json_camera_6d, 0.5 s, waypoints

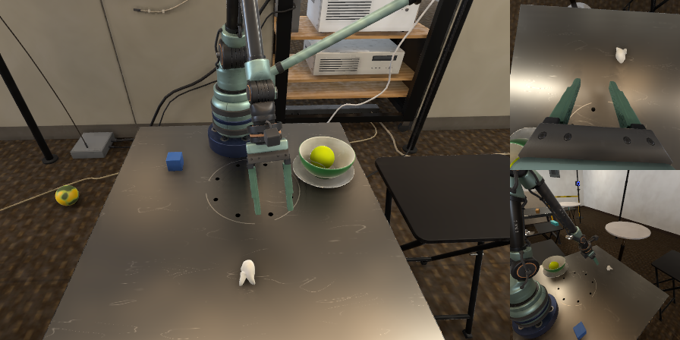R 39 76 646, 12 97 20, -99 12 0, 55. Camera 570, 0 -77 -64
{"arm": {"position": [0.039, 0.076, 0.646], "rotation": [0.022, 0.200, -0.979, -0.992, 0.123, 0.003], "gripper": 0.055}}

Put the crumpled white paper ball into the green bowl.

{"arm": {"position": [-0.017, 0.152, 0.602], "rotation": [-0.117, 0.058, -0.991, -0.991, 0.051, 0.120], "gripper": 0.055}}
